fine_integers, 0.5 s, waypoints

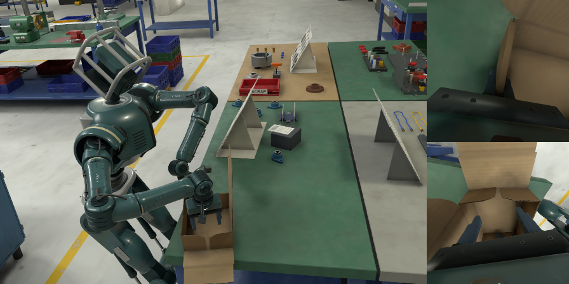R 420 -272 105, -5 25 -97, -92 -40 -5, 75. L 376 -63 23, 48 10 -87, 22 -97 1, 9. Base. Camera 748 -1329 986, -23 86 -46, 97 21 -8
42025,-27162,10518,-24712,16059,2717,7520,37633,-6312,2289,-29735,-3382,-7844,898,0,0,0

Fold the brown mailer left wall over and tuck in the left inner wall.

42203,-27207,11073,-24961,15022,2613,7020,37681,-5855,2731,-29691,-3379,-8028,5,-4,12,0
